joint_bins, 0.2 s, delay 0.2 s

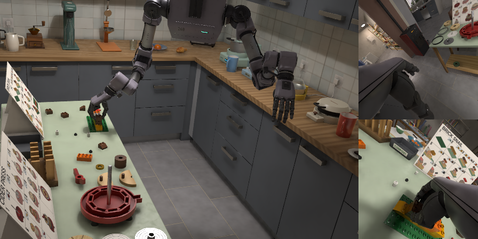R joints -21 11 104 -26 -69 73, 321 -417 904, 1 -1 -100, 48 -88 1, 25, tips 14 24 124, 22 64 124, 5 64 124, -12 43 56, -28 40 51. L joints 30 27 97 27 -90 3, 593 424 1178, 0 0 -100, -100 0 0, 96, tips 15 12 123, 26 -105 124, 5 -106 125, -16 -106 122, -40 -102 103. Torso joints 794. Base. Camera 2054 225 1730, -91 -11 -40, -17 98 10

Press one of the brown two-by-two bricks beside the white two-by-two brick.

128 128 128 128 128 128 27 128 128 128 128 128 128 128 128 128 128 128 128 128 128 128 128 128 128 128 128 128 255 128 128 128 128 128 128 128 128 128 128 128 128 128 128 128 128 128 128 128
